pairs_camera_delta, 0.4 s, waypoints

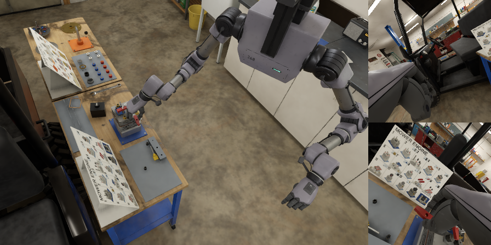R -248 -19 1316, -9 61 79, -88 32 -35, 13, tips 15 33 124, 22 61 125, 5 60 125, -12 43 56, -28 41 51. L 413 328 1036, -39 70 60, 58 -32 75, 0, tips 21 -44 80, 20 -47 125, 5 -44 74, -11 -40 66, -27 -37 60. Base. Camera 1256, 9 -61 -78

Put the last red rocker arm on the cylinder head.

R: position x=-18 y=-25 z=-18 rotation rx=+2.0 ry=-15.1 rz=-19.3 grip=-13 thumb thumb_x=+1 thumb_y=+9 thumb_z=-3 index index_x=+0 index_y=-4 index_z=-1 middle middle_x=+0 middle_y=-5 middle_z=-2 ring ring_x=+0 ring_y=+0 ring_z=+0 little little_x=+0 little_y=+0 little_z=+0 | L: position x=+0 y=+0 z=+0 rotation rx=+0.0 ry=+0.0 rz=-0.1 thumb thumb_x=+0 thumb_y=-1 thumb_z=+0 index index_x=+0 index_y=+0 index_z=+0 middle middle_x=+0 middle_y=+0 middle_z=+0 ring ring_x=+0 ring_y=+0 ring_z=+0 little little_x=+0 little_y=+0 little_z=+0 | base forward=+0 left=+0 turn_left=+0.0
